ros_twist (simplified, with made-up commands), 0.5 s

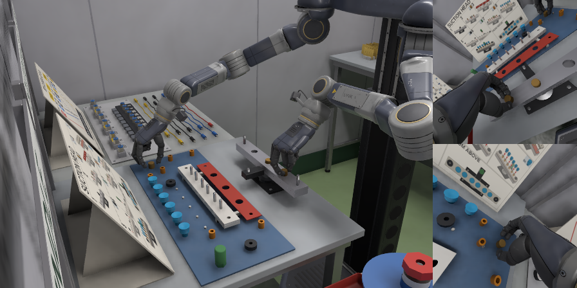R 671 -239 24, 0 0 -100, 100 0 0, 32, tips 15 23 124, 24 71 126, 7 70 125, -10 40 66, -21 39 59. L 381 80 75, 0 0 -100, -100 1 0, 12, tips 15 -33 125, 24 -61 125, 6 -60 125, -10 -43 56, -22 -42 51. Base. Camera 946 848 625, -38 -81 -45, -90 44 -3

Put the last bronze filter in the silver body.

right_twist: {linear: {x: 0.000, y: 0.000, z: 0.000}, angular: {x: 0.00, y: 0.00, z: 0.00}}
right_gripper: {position: 0.018}
right_thumb: {thumb_x: 0.001, thumb_y: 0.014, thumb_z: 0.000}
right_index: {index_x: 0.000, index_y: -0.020, index_z: -0.002}
right_middle: {middle_x: 0.000, middle_y: -0.015, middle_z: 0.000}
right_ring: {ring_x: 0.000, ring_y: 0.000, ring_z: 0.000}
right_little: {little_x: 0.000, little_y: 0.000, little_z: 0.000}
left_twist: {linear: {x: 0.000, y: 0.001, z: -0.008}, angular: {x: 0.00, y: 0.00, z: 0.00}}
left_gripper: {position: 0.000}
left_thumb: {thumb_x: 0.000, thumb_y: 0.000, thumb_z: 0.000}
left_index: {index_x: 0.000, index_y: 0.000, index_z: 0.000}
left_middle: {middle_x: 0.000, middle_y: 0.000, middle_z: 0.000}
left_ring: {ring_x: 0.000, ring_y: 0.000, ring_z: 0.000}
left_little: {little_x: 0.000, little_y: 0.000, little_z: 0.000}
cmd_vel: {linear: {x: 0.000, y: 0.000}, angular: {z: 0.000}}
